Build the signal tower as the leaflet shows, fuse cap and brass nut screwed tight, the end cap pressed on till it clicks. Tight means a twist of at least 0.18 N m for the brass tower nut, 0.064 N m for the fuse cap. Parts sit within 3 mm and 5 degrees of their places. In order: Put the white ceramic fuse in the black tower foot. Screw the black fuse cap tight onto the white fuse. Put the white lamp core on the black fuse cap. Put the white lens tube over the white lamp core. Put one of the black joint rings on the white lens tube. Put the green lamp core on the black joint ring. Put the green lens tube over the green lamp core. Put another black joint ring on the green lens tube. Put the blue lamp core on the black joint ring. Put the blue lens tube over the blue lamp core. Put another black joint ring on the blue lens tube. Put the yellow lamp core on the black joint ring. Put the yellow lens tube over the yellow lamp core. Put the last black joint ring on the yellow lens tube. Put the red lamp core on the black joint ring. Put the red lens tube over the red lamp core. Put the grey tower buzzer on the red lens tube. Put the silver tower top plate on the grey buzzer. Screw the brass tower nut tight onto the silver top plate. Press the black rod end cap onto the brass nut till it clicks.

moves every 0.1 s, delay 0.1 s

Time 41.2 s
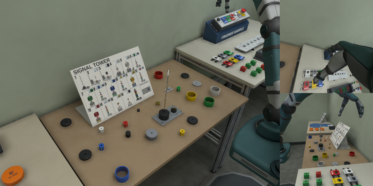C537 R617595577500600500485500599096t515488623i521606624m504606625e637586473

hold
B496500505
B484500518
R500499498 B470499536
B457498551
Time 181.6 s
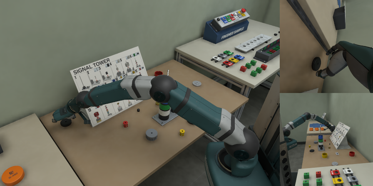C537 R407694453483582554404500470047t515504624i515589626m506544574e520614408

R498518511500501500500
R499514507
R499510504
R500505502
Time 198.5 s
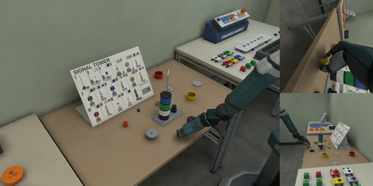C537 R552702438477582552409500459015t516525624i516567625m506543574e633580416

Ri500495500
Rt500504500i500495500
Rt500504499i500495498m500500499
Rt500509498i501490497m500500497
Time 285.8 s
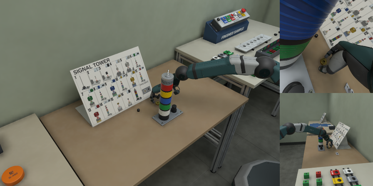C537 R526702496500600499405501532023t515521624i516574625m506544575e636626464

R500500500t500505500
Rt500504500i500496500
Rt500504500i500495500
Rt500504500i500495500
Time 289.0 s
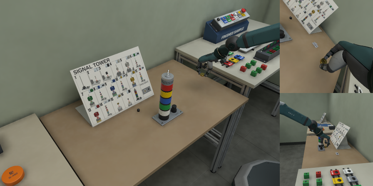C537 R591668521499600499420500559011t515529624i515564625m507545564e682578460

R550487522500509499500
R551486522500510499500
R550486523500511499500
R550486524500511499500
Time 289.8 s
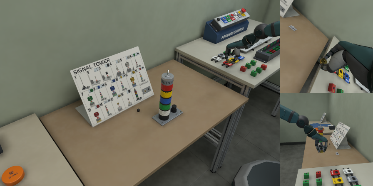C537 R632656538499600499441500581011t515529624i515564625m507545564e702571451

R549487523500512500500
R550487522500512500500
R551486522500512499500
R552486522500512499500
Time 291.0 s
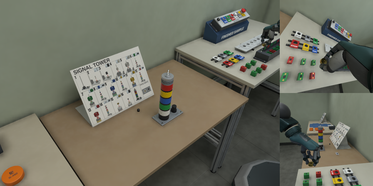C537 R687641561499600499485501599011t515529624i515564625m507545564e710570448

R503500500500500499500
R502500500
hold
B500500504
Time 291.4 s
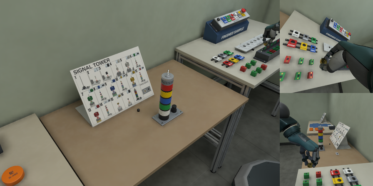C537 R688641561499600499485501599011t515529624i515564625m507545564e710570448

B500500512
B500500521
B500500530
R499500500 B500500538
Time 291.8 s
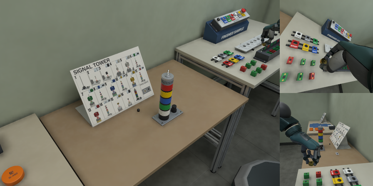C537 R684641560499600499482501598011t515529624i515564625m507545564e710571447

B500500546
B500500553
B500500559
B500500565
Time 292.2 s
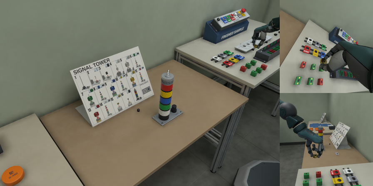C537 R668641553500600499469501595011t515529624i515564625m507545564e708571445

R499499499500500500500 B500500570
B500500574
B500500578
B500500581
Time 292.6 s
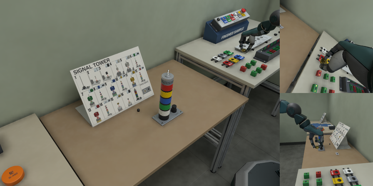C537 R644641538500600499449501586011t515529624i515564625m507545564e707570441

Rt502515496m500500499 B500500582
B500500582
B500500582
B500500581
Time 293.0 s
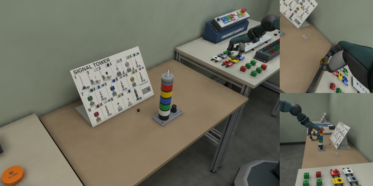C537 R622641515500600499430501571011t516529624i515564625m507545563e707570436

B500500578
B500500575
B500500572
B500500567
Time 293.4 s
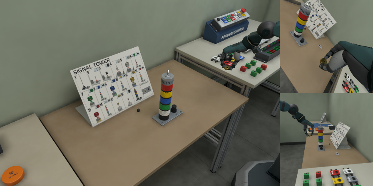C537 R606641488500600499415501553010t516529624i515564625m507545563e707570431

R500500500 B500500561
B500500554
B500500548
R500500500 B500500540
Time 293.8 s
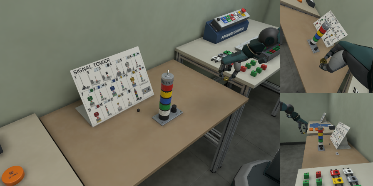C537 R599641465500600499407501536010t516529624i515564625m507545563e708570428

B500500532
B500500523
R500500500 B500500515
R500500501 B500500507
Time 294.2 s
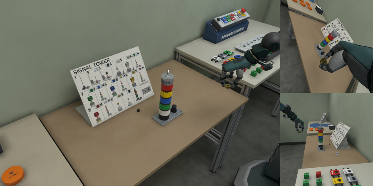C537 R597641452501600499403501526010t516529624i515564625m507545563e709570426

B503500500
B508500495
B514500491
B520500487
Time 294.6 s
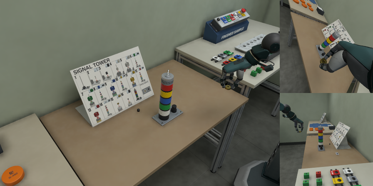C537 R596641450500600499403501526010t516529624i515564625m507545563e708571425

B526500483
B531499480
B537499477
B542499476
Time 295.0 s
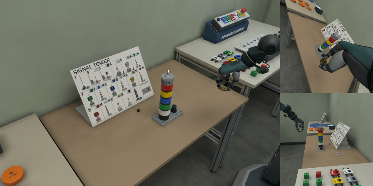C537 R590641447500600499405501530010t516529624i515564625m507545563e702571417

B547499473
R500500501 B552498469
B556498466
B560498466
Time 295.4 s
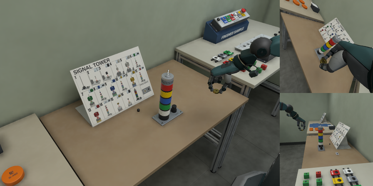C537 R580641443500600499408501538010t516529624i515564625m507545563e688571403

B563498464
B566498461
B568497459
B570497458
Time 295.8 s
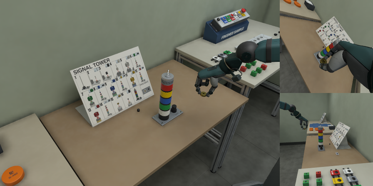C537 R565641437500600499412501548010t516529624i515564625m507545563e668571386

B571497458
B573497458
B574497457
B574497457
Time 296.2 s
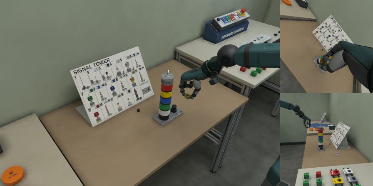C537 R547641434500600499419501559010t516529624i515564625m507545563e643571369

B573497457
B571497458
B570497458
B568497460
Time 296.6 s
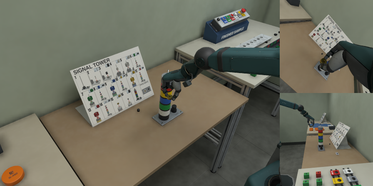C537 R529641433500600499428501569010t516529624i515564625m507545563e615571356

B566497462
B563497464
B560498466
B556498468
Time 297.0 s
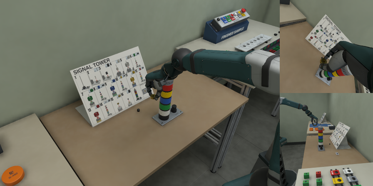C537 R512641434500600499437501578010t516529624i515564625m507545563e588571347

B551498469
B547498472
B542499477
B537499480
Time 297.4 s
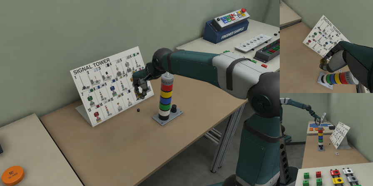C537 R498641436500600499446501584010t516529624i515564625m507545563e562571342

B531499482
R500499500t500515496 B526499485
B520499489
B514499493
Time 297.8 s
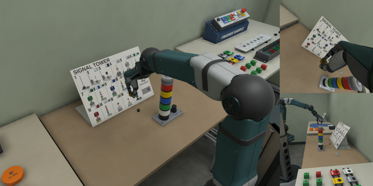C537 R491641438500600499450501586010t516529624i515564625m507545563e553571341

R501500500 B508499496
hold
hold
hold
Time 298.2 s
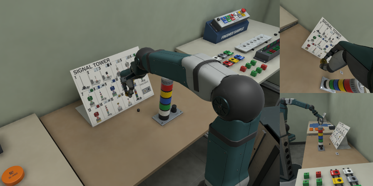C537 R487641438500600499450501587010t515529624i515564625m507545563e549571340

hold
hold
hold
hold
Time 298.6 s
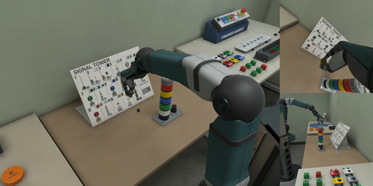C537 R488641438500600499451501587010t515529624i515564625m507545563e549571340

hold
R505495503500501500500 B500500500
R512489508500503500500
R519483513500505500500
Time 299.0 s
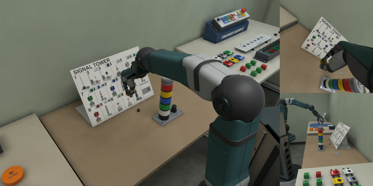C537 R489640439500600499451501587010t515529624i515564625m507545563e549570340

R525479518500507500500
R530476522500508500500
R533474524500509500500
R536474526500509500500
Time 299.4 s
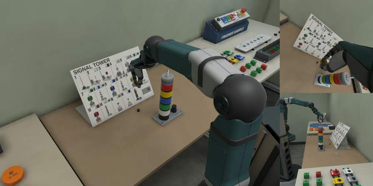C537 R499631446500600499460501592010t515529624i515564625m507545563e550571341

R538475528500510500500
R540478527500510500500
R541482526500509499500
R539490525500509499500
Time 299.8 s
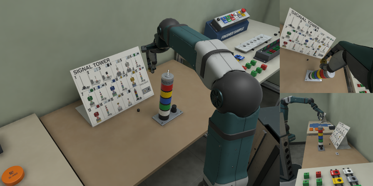C537 R514621457499600499474501597010t515529624i515564625m507545563e550571345

R536500524500508500500
R530510519501507500500
R523516513501505500500
R514516507
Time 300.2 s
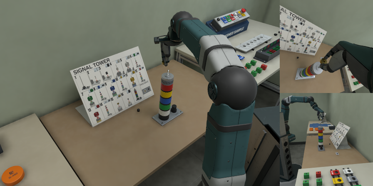C537 R528620467499600499486501599010t515529624i515564625m507545563e550572351

R506513503
R502507500
hold
R501500500
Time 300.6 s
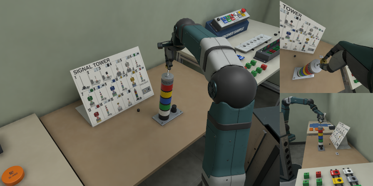C537 R532626469499600499488501599010t515529624i515564625m507545563e551572353

hold
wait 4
Rt502515496i502488497
R500500499
hold
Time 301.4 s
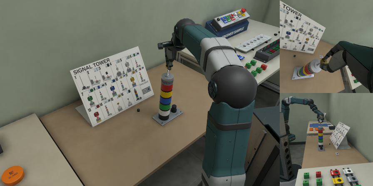C537 R532626469499600499488501599010t515530624i515564625m507545563e551572353

hold
R500500499t502513496i502486496
R500500498
R500501497
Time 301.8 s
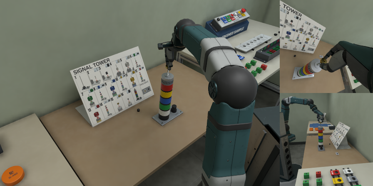C537 R532626468499600499488501599010t516530624i516565626m507545563e551572352

R500504498
R500505500
R500505501
R500505500
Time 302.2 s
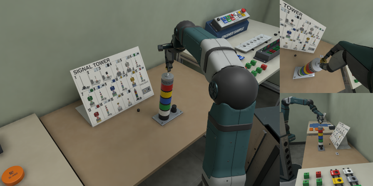C537 R532627468499600499488501599010t517531624i516565626m507545563e551572352

R501505500
R501505500
R500506500
R500505499500500500500
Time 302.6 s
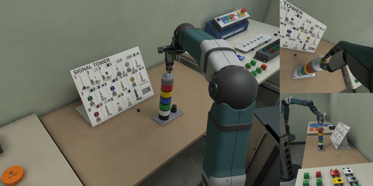C537 R532630468499600499488501599010t517531624i516565626m507545563e551572352

R500505499
R500505499
R500505500
R500505500
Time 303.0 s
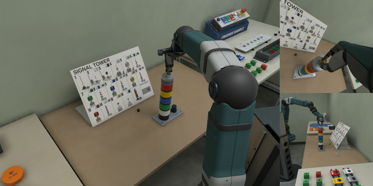C537 R532632468499600499488501599010t517531624i516565626m507545563e551572352

R500505500
R500504500t500512496
hold
R500500500
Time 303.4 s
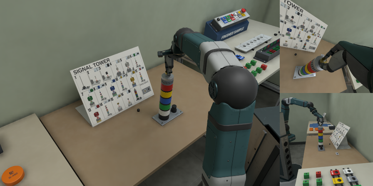C537 R532633468499600500488500599010t516531624i516565626m507545563e551572352

hold
hold
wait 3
R503501494t500508498i501491498
R507501489500501500500t500501500i500498500
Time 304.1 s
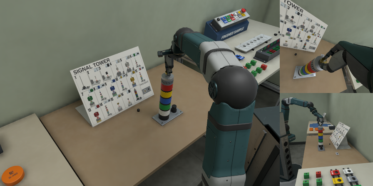C537 R532633467499600500488500599009t517532623i516567626m507545563e551572351

R509501488t500497501i500500499
R510501490499502500500t500492501i501499499
R511501495499502500500
R511500502500502500500t500496500
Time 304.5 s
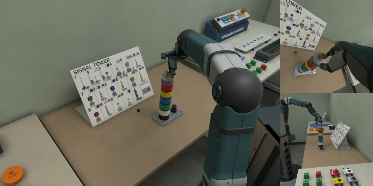C537 R536634464499600499491501600016t517529624i515574626m507545563e552572348

R506500519500502500500i501497500
R499501532t499499500i499499500m500499505
R493501525500499500500t499498500m500499506
R489499507500497500500m500500507
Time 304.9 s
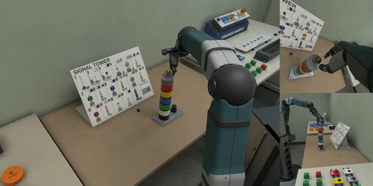C537 R537634473499600499492501600016t516526624i516570626m507544565e551573355

R489498496m500500506
R490500495501498500500m500500502
R488500496500498500500t505500501m500500502
R487500496500498500500t508501501m500500502
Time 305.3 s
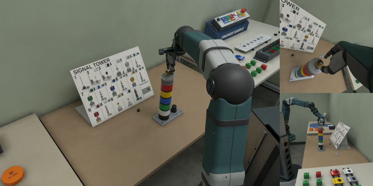C537 R533634472500600499489501599019t508523624i515570626m507544571e551574356

R487501501500498500500t511504501
R488500504t512508500
R488500503500498500500t509512499
R489501497501498500500t505514498
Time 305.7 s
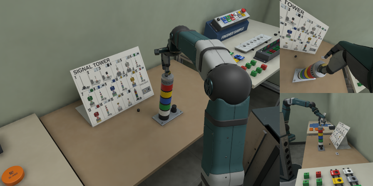C537 R528634472500600499486501599024t519518626i515570626m507544573e550574357

R496500481t500508498
R503499468t496500500
R508499475t495496501m500500501
R511500491499502500500t496496501
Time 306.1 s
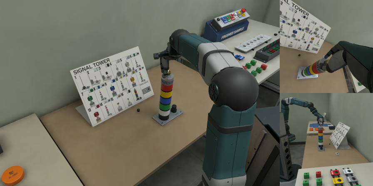C537 R528633462500600500484500599015t517527624i515570626m507544573e551571348

R510501503499502500500
R511501506499502500500t499499500
R514501505500503500500i498499499
R518502504500504500500i498497499
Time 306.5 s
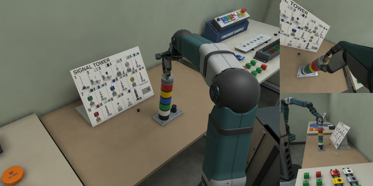C537 R530633464500600500486500599019t516525625i517574626m507544574e551572348

R517501499i498492499
R513500496499503500500i499489498
R512500498i500487498
R512500504500502500500i501488498
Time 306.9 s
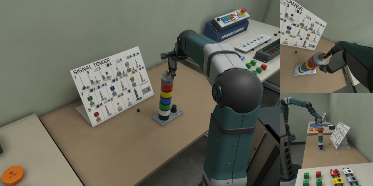C537 R536634464499600499491501600020t515524625i514574626m507544574e552571348

R505500519i501492499
R498500532i500501501
R492501525500499500500i500504501
R489500508500498500500i500505501
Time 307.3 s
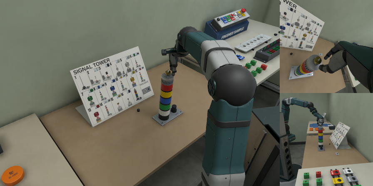C537 R537634473499600499492501600015t515524625i515565625m507544574e551573355

R490498496501498500500
R490500495500498500500
R489500495500498500500t506500500
R488500496500498500500t510502500
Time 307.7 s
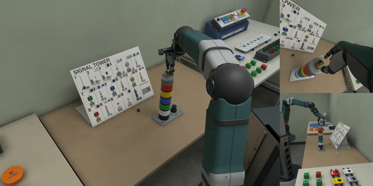C537 R533634472500600499488501599021t507520624i515569626m507544574e551573356

R488500500t512505500
R489500504500499500500t512509499
R489500503500498500500t509512499
R489499497501498500500t504513498
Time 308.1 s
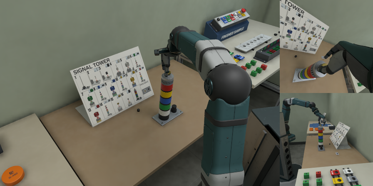C537 R528634472500600499485501599022t519519625i515569626m507544574e550574357

R494499480t499506499
R501499468500499500500t495499500
R507499475500501500500t495496501
R510500492500502500500t496496501
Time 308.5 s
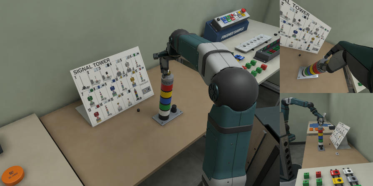C537 R527634463500600500484500599014t518527624i515569626m507544574e550572350

R510501504499502500500
R510500506499502500500
R514501505499503500500
R517501503500503500500i498501500
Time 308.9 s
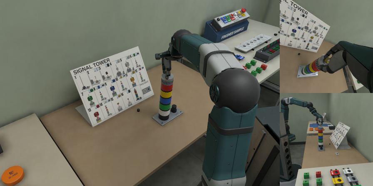C537 R529633464499600499486500599018t516524624i517571626m507544574e551572348

R518501500500503500500i498495499
R515501496500503500500i498491499
R513501497499503500500i499488498
R512500503499503500500i501488498
